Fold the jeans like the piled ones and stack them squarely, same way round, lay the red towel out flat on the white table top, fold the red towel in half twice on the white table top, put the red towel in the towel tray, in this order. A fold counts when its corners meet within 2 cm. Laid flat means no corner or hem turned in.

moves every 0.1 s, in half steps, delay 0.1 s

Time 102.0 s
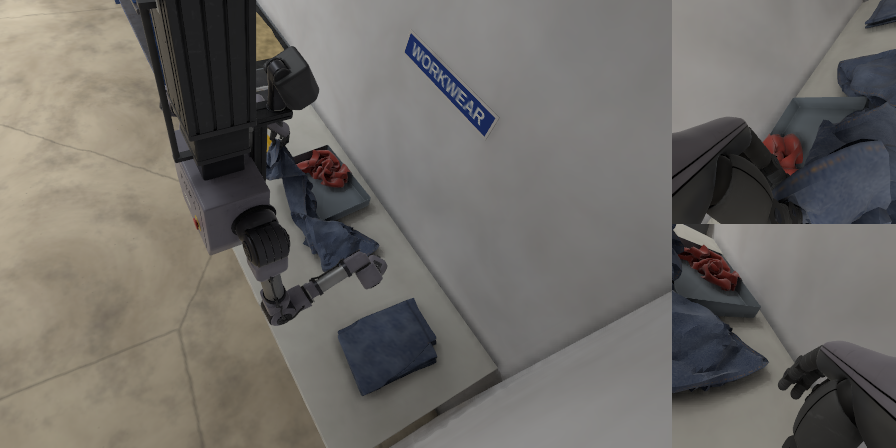C555 R589855442504600508544491589073t515503624i524591626m505591626r485591622l464586610e505822385 L493841584500600500400500503003t514469625i520452625m505451626r489453622l472452609e396770557

L499500502
hold
hold
hold
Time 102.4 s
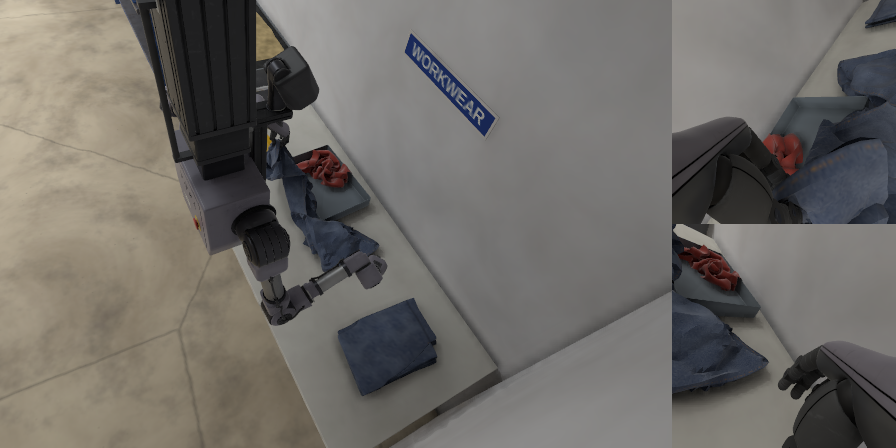C555 R589855442504600508544491589073t515503624i524591626m505591626r485591622l464586610e505822385 L493841585500600500400500503003t514469625i520452625m505451626r489453622l472452609e396770557

hold
hold
hold
hold
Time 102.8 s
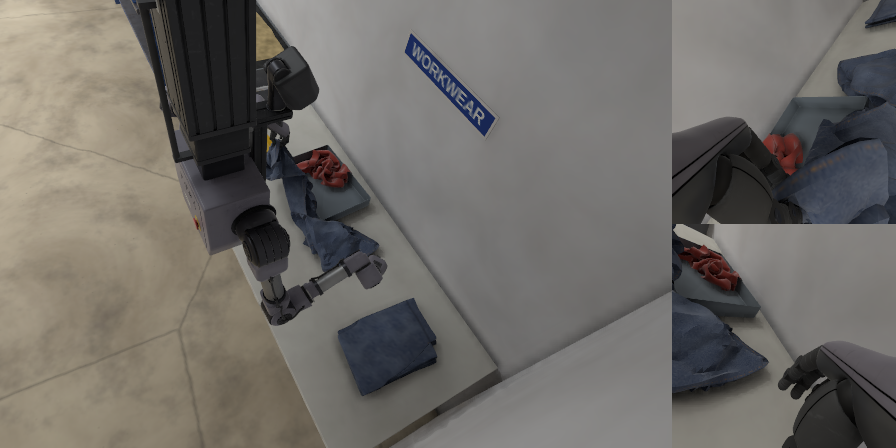C555 R589855442504600508544491589073t515503624i524591626m505591626r485591622l464586610e505822385 L493841585500600500400500503003t514469625i520452625m505451626r489453622l472452609e396770557

hold
hold
hold
hold
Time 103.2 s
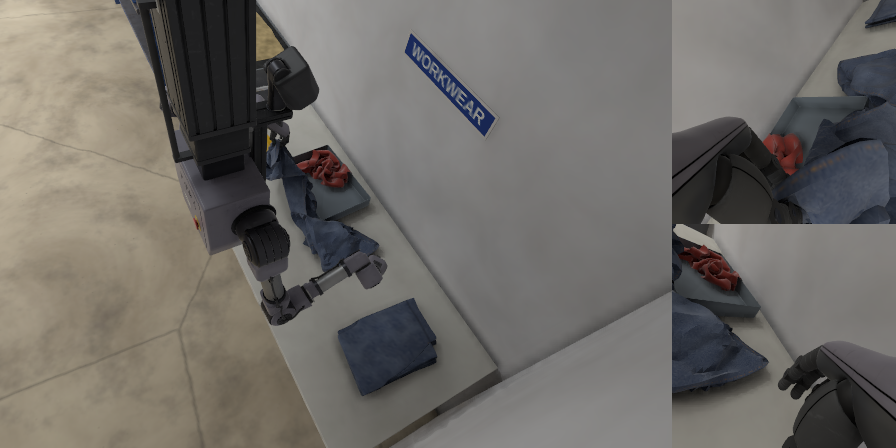C555 R589855442504600508544491589073t515503624i524591626m505591626r485591622l464586610e505822385 L493841585500600500400500503003t514469625i520452625m505451626r489453622l472452609e396770557

hold
hold
hold
hold
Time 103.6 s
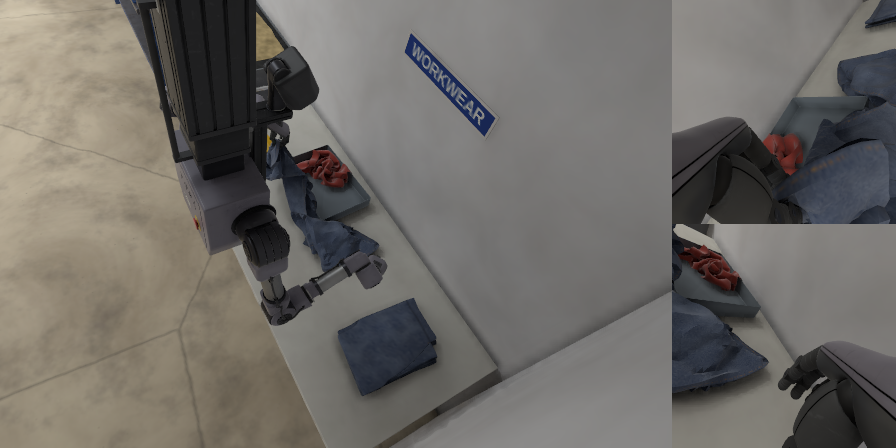C555 R589855442504600508544491589073t515503624i524591626m505591626r485591622l464586610e505822385 L493841585500600500400500503003t514469625i520452625m505451626r489453622l472452609e396770557

hold
hold
hold
hold
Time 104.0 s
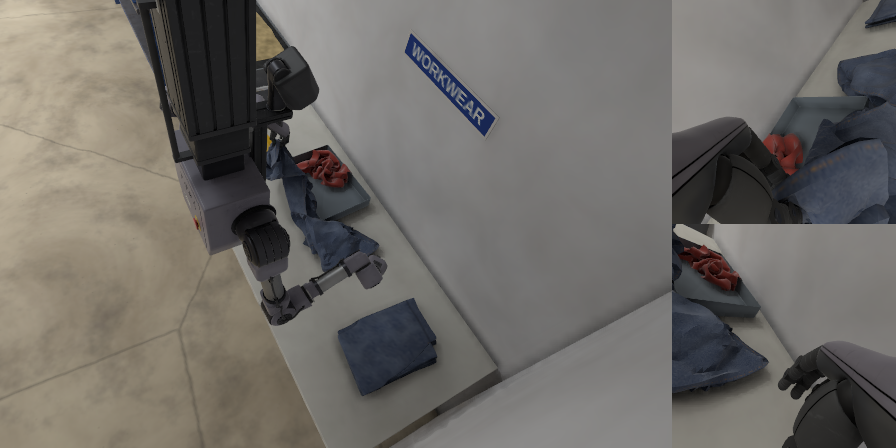C555 R589855442504600508544491589073t515503624i524591626m505591626r485591622l464586610e505822385 L493841585500600500400500503003t514469625i520452625m505451626r489453622l472452609e396770557

hold
hold
hold
hold
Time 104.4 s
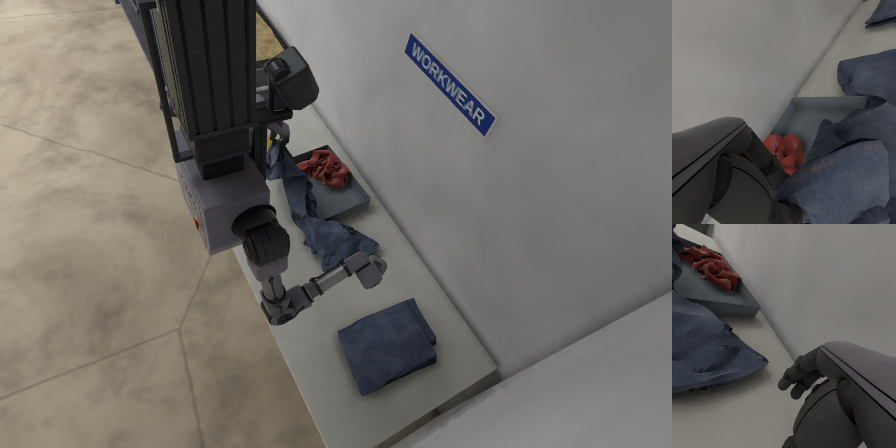C555 R589855442504600508544491589073t515503624i524591626m505591626r485591622l464586610e505822385 L493841585500600500400500503003t514469625i520452625m505451626r489453622l472452609e396770557

hold
hold
hold
hold
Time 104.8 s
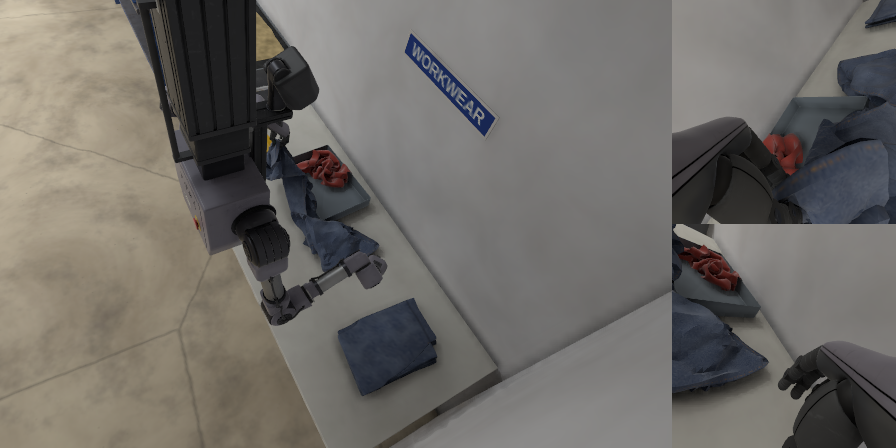C555 R589855442504600508544491589073t515503624i524591626m505591626r485591622l464586610e505822385 L493841585500600500400500503003t514469625i520452625m505451626r489453622l472452609e396770557

hold
hold
hold
hold
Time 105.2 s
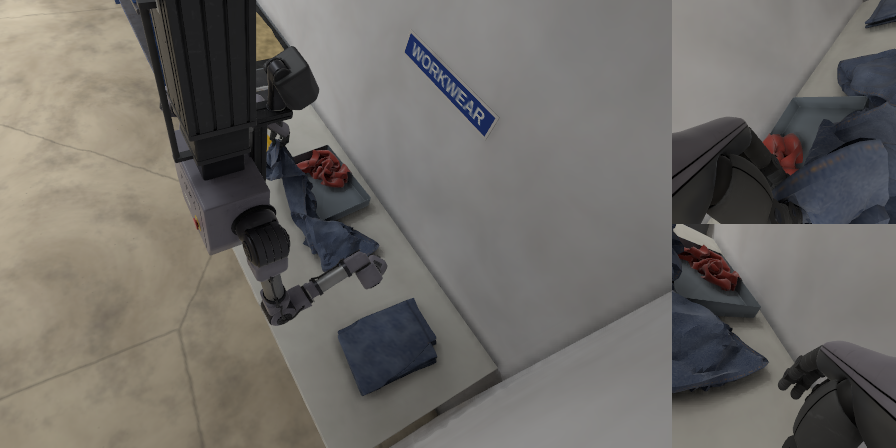C555 R589855442504600508544491589073t515503624i524591626m505591626r485591622l464586610e505822385 L493841585500600500400500503003t514469625i520452625m505451626r489453622l472452609e396770557

hold
hold
hold
hold
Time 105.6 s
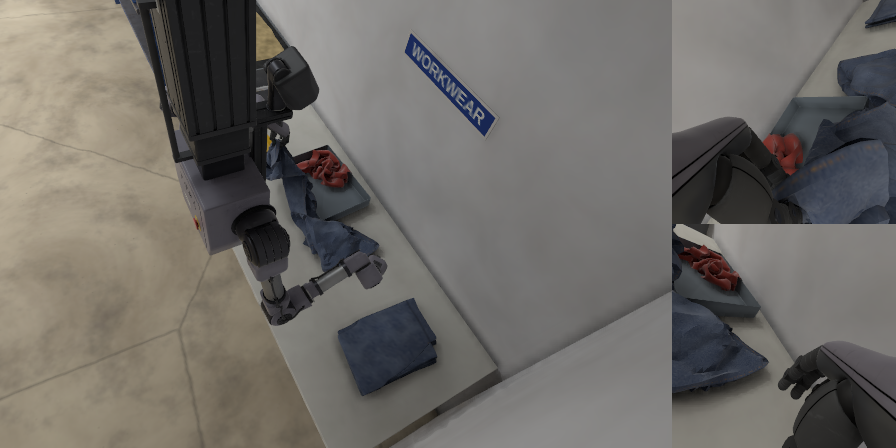C555 R589855442504600508544491589073t515503624i524591626m505591626r485591622l464586610e505822385 L493841585500600500400500503003t514469625i520452625m505451626r489453622l472452609e396770557

hold
hold
hold
hold
hold
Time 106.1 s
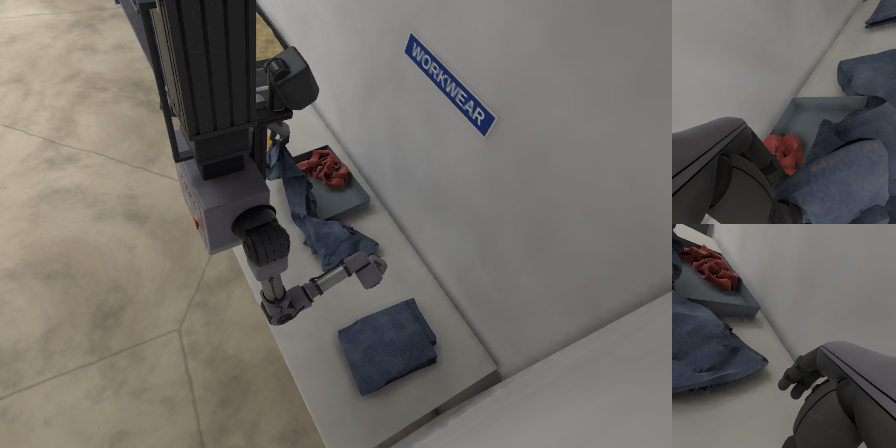C555 R589855442504600508544491589073t515503624i524591626m505591626r485591622l464586610e505822385 L493841585500600500400500503003t514469625i520452625m505451626r489453622l472452609e396770557

hold
hold
hold
hold
hold
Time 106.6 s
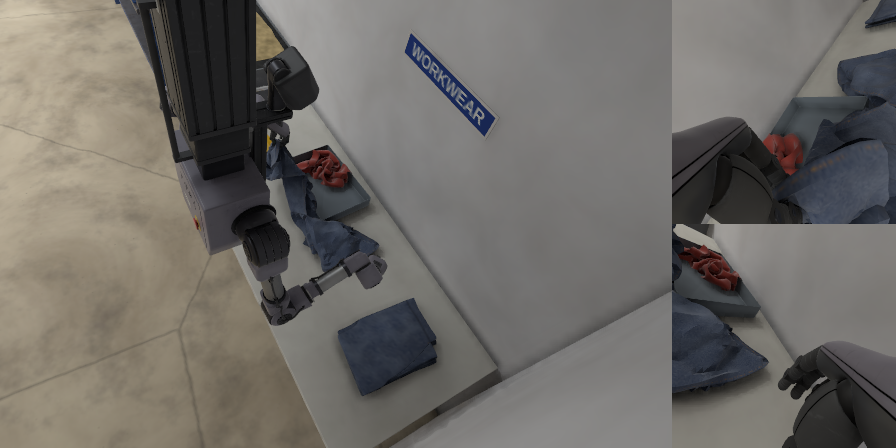C555 R589855442504600508544491589073t515503624i524591626m505591626r485591622l464586610e505822385 L493841585500600500400500503003t514469625i520452625m505451626r489453622l472452609e396770557

hold
hold
hold
hold
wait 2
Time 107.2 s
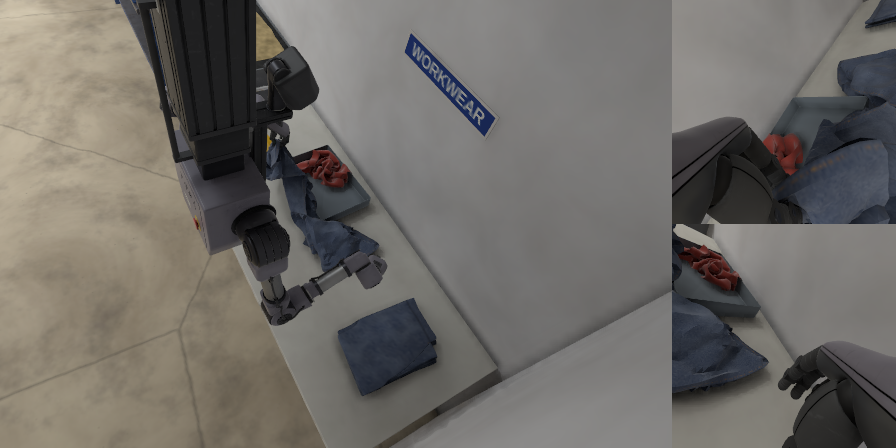C555 R589855442504600508544491589073t515503624i524591626m505591626r485591622l464586610e505822385 L493841585500600500400500503003t514469625i520452625m505451626r489453622l472452609e396770557

hold
hold
hold
hold
hold
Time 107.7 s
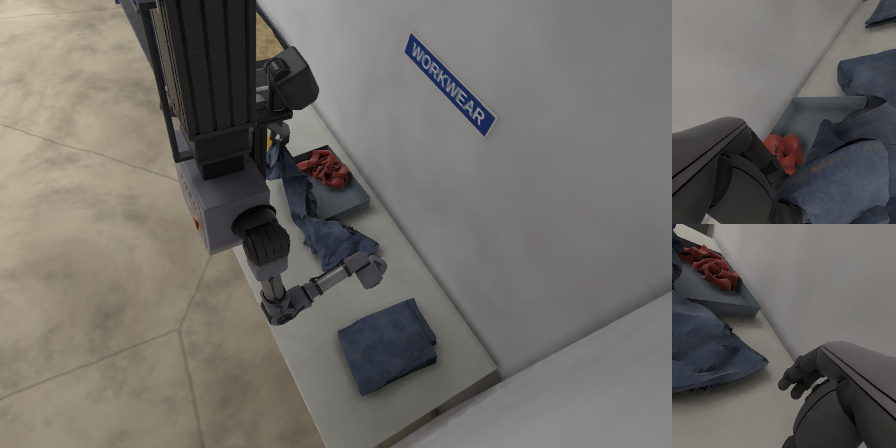C555 R589855442504600508544491589073t515503624i524591626m505591626r485591622l464586610e505822385 L493841585500600500400500503003t514469625i520452625m505451626r489453622l472452609e396770557

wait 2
L502498501 B500501500
L503498499 B499502500
L505498496 B499504500
L507498492 B498505500
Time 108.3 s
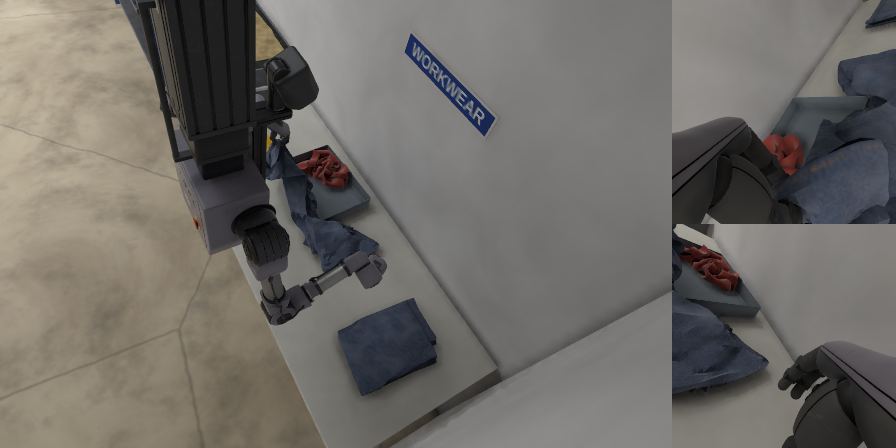C555 R589855442504600508544491589073t515503624i524591626m505591626r485591622l464586610e504822386 L493841585500600500400500503003t514469625i520452625m505451626r489453622l472452609e396771557

L509498492 B498506500
L512498491 B497508500
L513498489 B497509500
L516498488 B497510500
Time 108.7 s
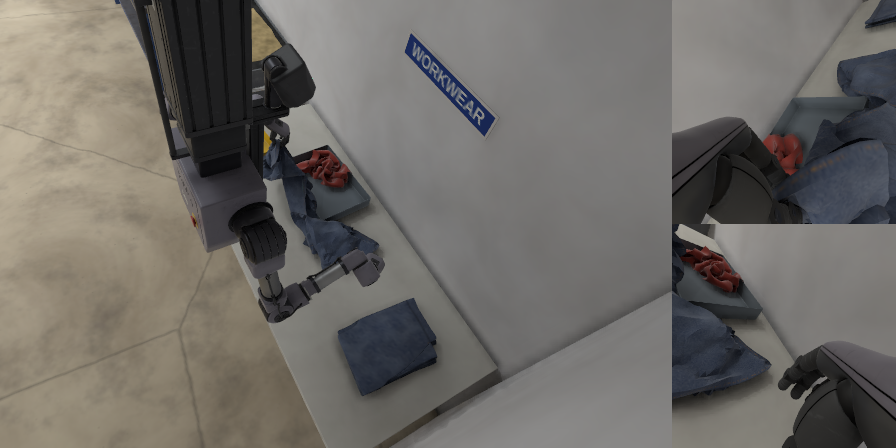C555 R587855444504600508544491589073t515503624i524591626m505591626r485591622l464586610e502822387 L493841584500600500400500503003t514469625i520452625m505451626r489453622l472452609e395775557

L518498485 B497511500
L519498483 B496512500
L519498483 B495514500
L520498481502500501500 B495514500
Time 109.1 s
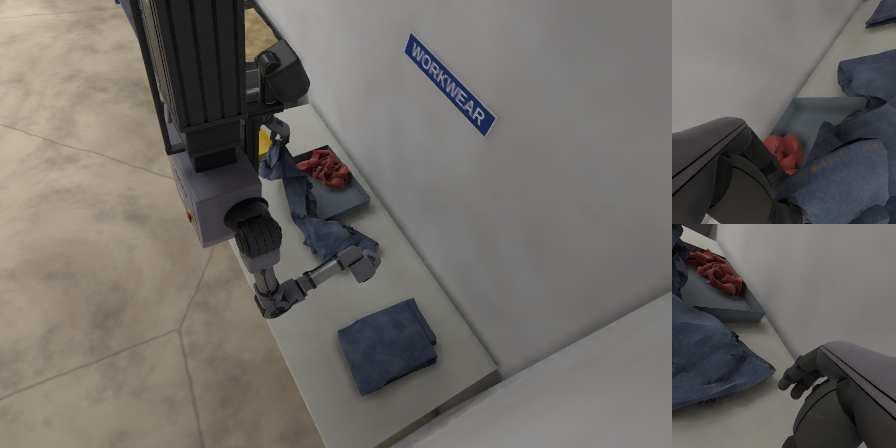C555 R583855448504600508544491589073t515503624i524591626m505591626r485591622l464586610e499822391 L493841585500600500400500503003t514469625i520452625m505451626r489453622l472452609e394783557

L522498481 B495515500
L525498480 B495515500
L525498480 B495516500
L524498477 B495516500
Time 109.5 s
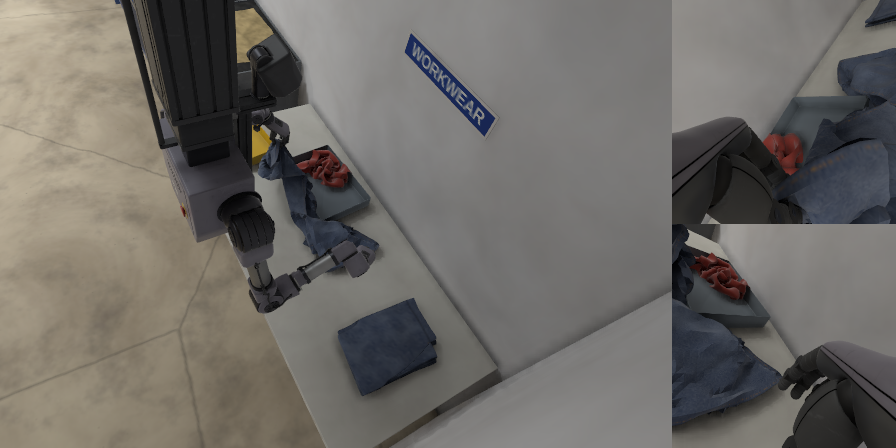C555 R578855452504600508544491589073t515503624i524591626m505591626r485591622l464586610e494822395 L493841585499600501400499503003t514469625i520452625m505451626r489453622l472452609e394792556

L524498477 B495516500
L526498478 B495517500
L526498478 B495517500
L524498477 B495516501
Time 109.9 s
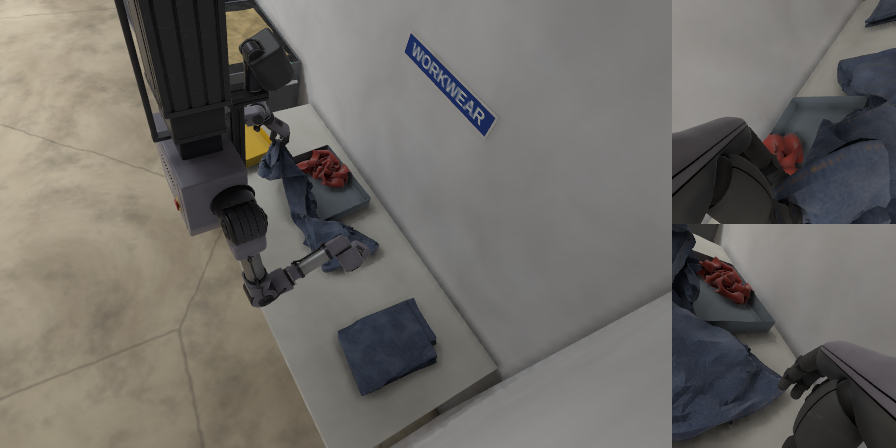C555 R573855457504600508544491589073t515503624i524591626m505591626r485591622l464586610e489822400 L493841585499600501400499503003t514469625i520452625m505451626r489453622l472452609e395801554

L524498477 B494516501
L524498477 B494516500
L522498481 B495515500
L522498481 B496514500
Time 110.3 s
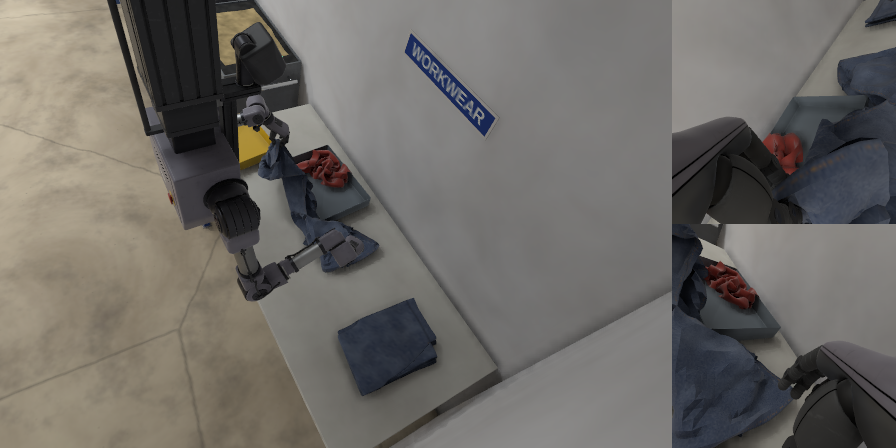C555 R568855462504600508544491589073t515503624i524591626m505591626r485591622l464586610e484822405 L492841585499600501400499503003t514469625i520452625m505451626r489453622l472452609e397809553

L522498481 B496514500
L518498485 B496513500
L517498487 B496511500
L518498485 B496510500
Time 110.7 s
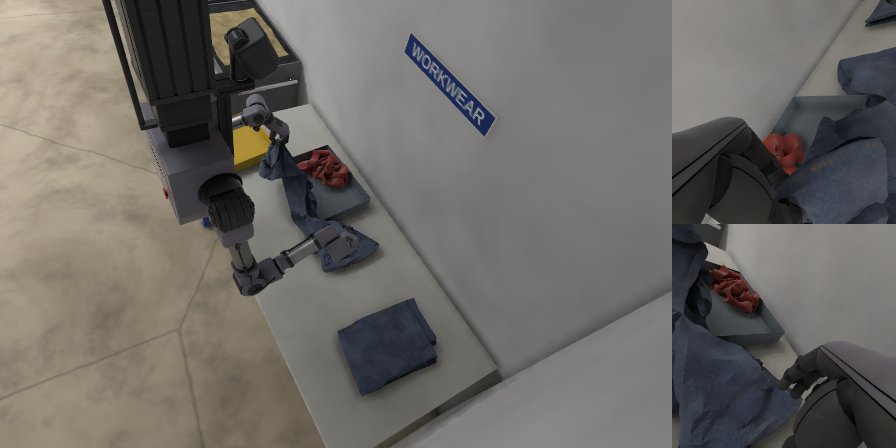C555 R564855466504600508544491589073t515503624i524591626m505591626r485591622l464586610e479822409 L492841585499600501400499503003t514469625i520452625m505451626r489453622l472452609e400813551

L514498487 B497509500
L510498490 B498508500
L511498493 B498507500
L508498493 B498506500
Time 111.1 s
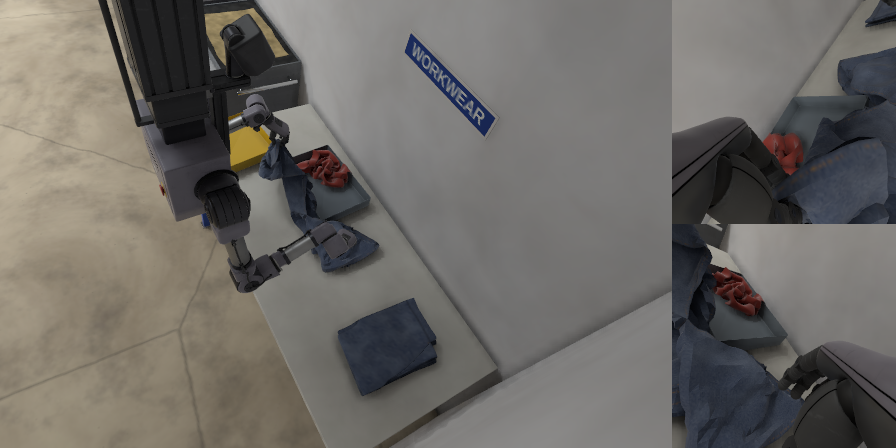C555 R561855469504600508544491589073t515503624i524591626m505591626r485591622l464586610e476822412 L493841585500600501400500503003t514469625i520452625m505451626r489453622l472452609e402816549

L505498496 B499504500
L504498498
hold
hold
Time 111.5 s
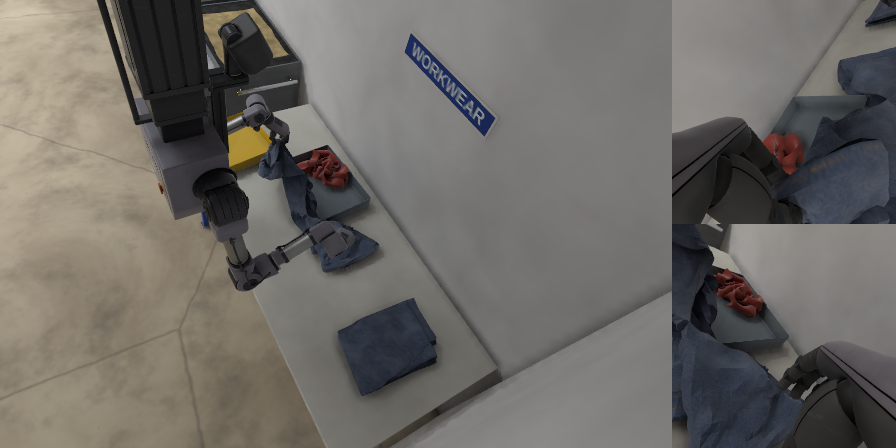C555 R560855470504600508544491589073t515503624i524591626m505591626r485591622l464586610e475822413 L493841585499600501400499503003t514469625i520452625m505451626r489453622l472452609e403817549

hold
hold
hold
hold
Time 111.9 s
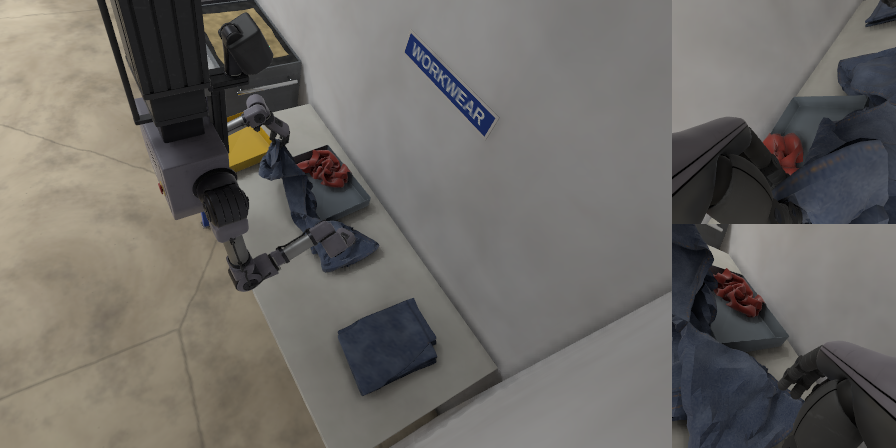C555 R560855470504600508544491589073t515503624i524591626m505591626r485591622l464586610e475822413 L493841585499600501400499503003t514469625i520452625m505451626r489453622l472452609e403817548

R475506488503506499500
R448512475504512498500
R432518466504516498500
R437518469505516498500
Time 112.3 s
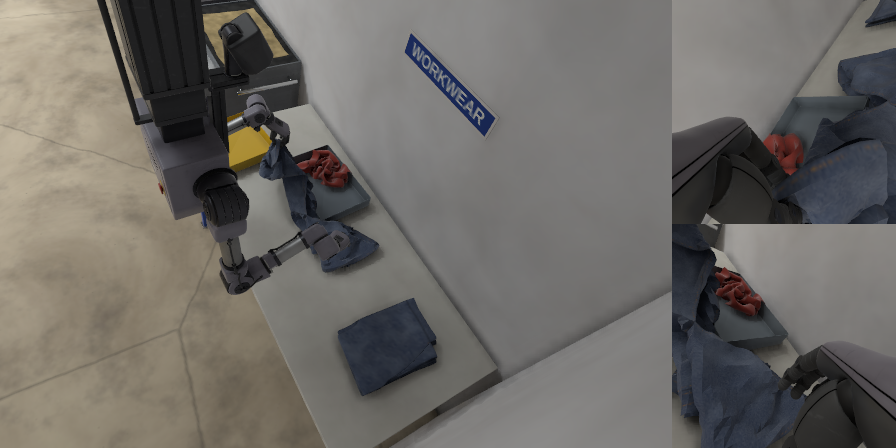C555 R553857466506599509549489586073t515503624i524591626m505591626r485591622l464586610e468822410 L493841585499600501400499503003t514469625i520452625m505451626r489453622l472452609e403817548

R442520472505514498500
R444526473504514498500
R449540476503514499500
R461552480503512499500
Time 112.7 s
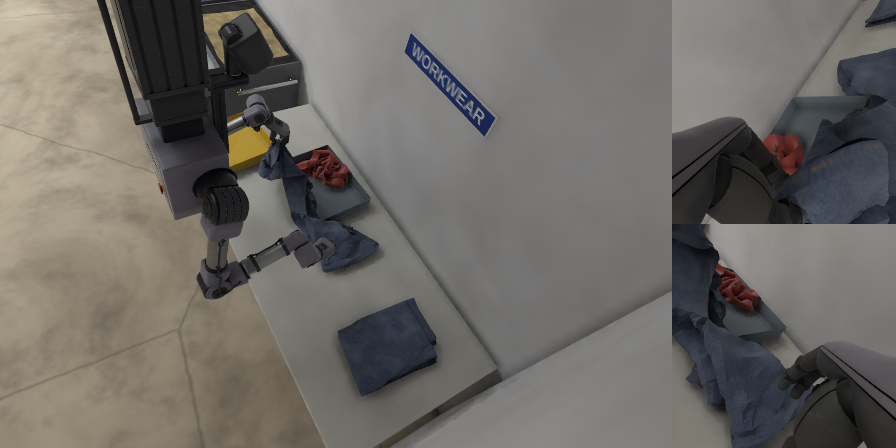C555 R541862460509599512558485580073t515503624i524591626m505591626r485591622l464586610e451821404 L493841585499600501400499503003t514469625i520452625m505451626r489453622l472452609e403817548

R467560481503512499500
R467560481502512497500
R466562483502512497500
R468558484503510499500
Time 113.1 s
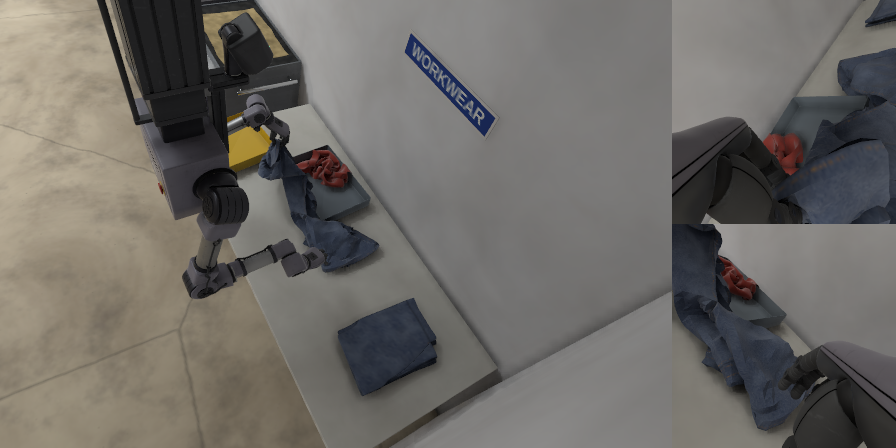C555 R533875456511599513565483574073t515503624i524591626m505591626r485591622l464586610e439818403 L493841585499600501400499503003t514469625i520452625m505451626r489453622l472452609e403817548

R481536489500506500500
R493512496500504500500
R499500502
hold
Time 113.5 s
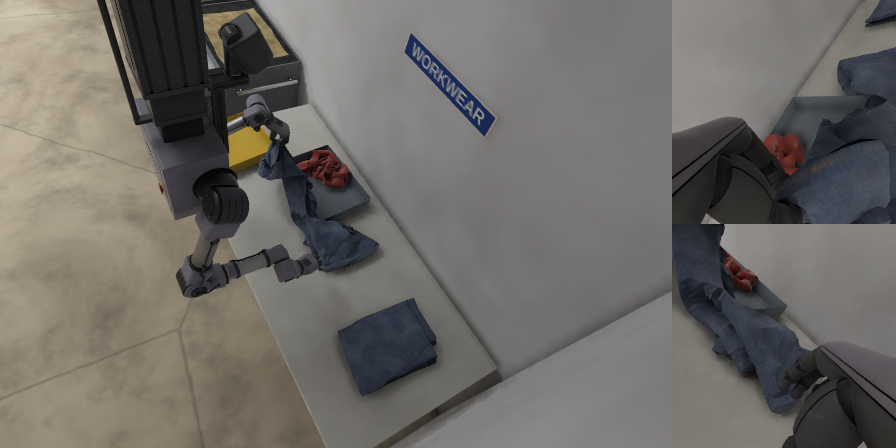C555 R530880455511598513568483571073t515503624i524591626m505591626r485591622l464586610e436817403 L493841585499600501400499503003t514469625i520452625m505451626r489453622l472452609e403817548

hold
hold
hold
hold
